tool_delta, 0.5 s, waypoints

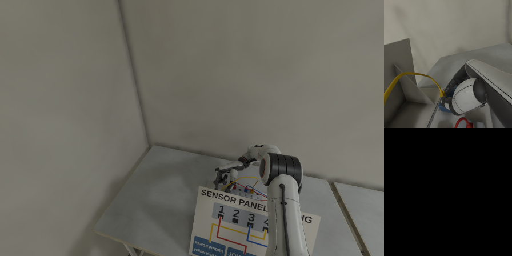R 150 742 467, -28 56 -78, -95 -8 29, 0, tips 24 53 176, 23 84 178, 9 64 89, -14 61 80, -32 59 72. Base. Camera 815, 0 58 81, 100 0 0

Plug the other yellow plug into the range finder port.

R504500498500500500500t498511496i502487496m501500501r500501499l501500500 B500500500
